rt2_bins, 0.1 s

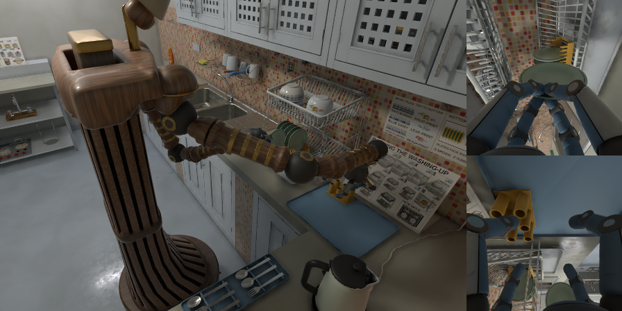R 770 -459 129, -1 45 -89, -71 62 32, 119, tips 0 -70 179, 69 0 179, 0 69 178, -69 0 178. L 620 -84 233, 93 20 -30, -10 -66 -74, 6, tips 0 12 178, 11 0 177, -1 -13 178, -11 -1 178. Base. Camera -224 -1110 980, 44 72 -54, 85 -52 0

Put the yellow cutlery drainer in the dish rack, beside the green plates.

0 131 126 126 126 128 130 97 128 128 128 128 128 128 128 128 128 128 128 128 128 128 128 128 129 128 255 128 128 128 128 128 128 128 128 128 128 128 128 128 128 128
